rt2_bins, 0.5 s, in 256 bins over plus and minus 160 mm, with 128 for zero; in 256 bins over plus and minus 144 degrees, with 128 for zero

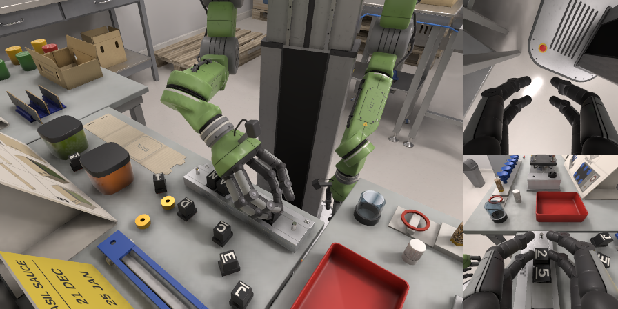R 453 84 914, 23 79 -57, 97 -25 4, 18, tips 18 -17 147, 18 17 146, -18 18 147, -18 -17 147. L 126 194 577, 0 0 -100, -93 -36 0, 30, tips 18 23 147, 18 -23 146, -18 -23 146, -18 23 146. Base. Camera 802 169 1317, -70 -34 -64, -41 91 -3

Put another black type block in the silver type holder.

0 128 127 127 130 128 128 215 128 126 128 128 130 127 128 129 127 128 126 127 128 128 128 128 128 128 193 128 128 128 128 128 128 128 128 128 128 128 128 128 128 128
